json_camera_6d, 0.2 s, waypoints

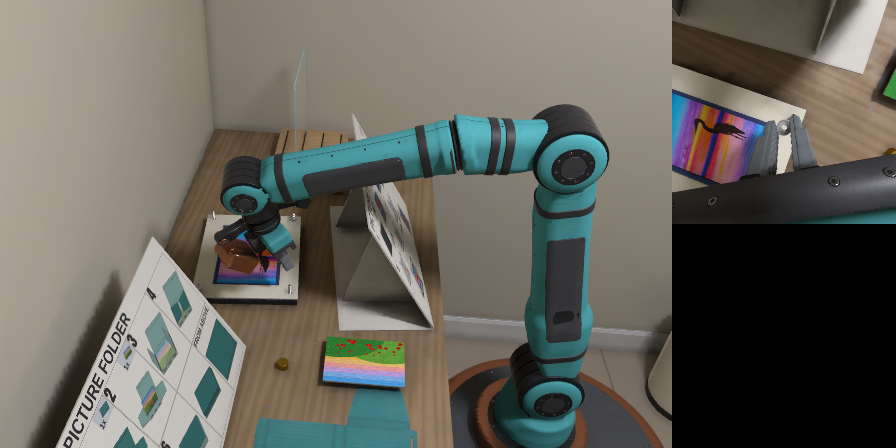R -103 74 1355, 26 63 73, 53 54 -65, 15. Base. Camera 1001, 4 -79 -61
{"arm": {"position": [-0.103, 0.074, 1.355], "rotation": [0.807, -0.556, 0.199, 0.533, 0.539, -0.652], "gripper": 0.015}, "base": [0.000, 0.000, 0.000]}

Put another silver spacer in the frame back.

{"arm": {"position": [-0.104, 0.098, 1.363], "rotation": [0.806, -0.559, 0.194, 0.530, 0.536, -0.657], "gripper": 0.000}, "base": [0.000, 0.000, 0.000]}
